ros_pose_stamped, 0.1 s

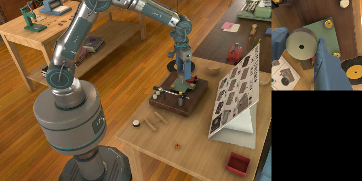R 575 192 161, -1 -1 -100, -60 80 0, 49. Base. Camera 663 -803 876, -25 73 -63, 97 24 -10
pose: {position: {x: 0.5746, y: 0.1915, z: 0.1609}, orientation: {x: 0.314, y: -0.949, z: 0.003, w: 0.006}}
gripper: {position: 0.0491}
base: {forward: 0.0000, left: 0.0000, turn_left: 0.000}

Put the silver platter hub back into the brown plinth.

pose: {position: {x: 0.5726, y: 0.2375, z: 0.1434}, orientation: {x: 0.251, y: -0.968, z: 0.002, w: 0.000}}
gripper: {position: 0.0394}
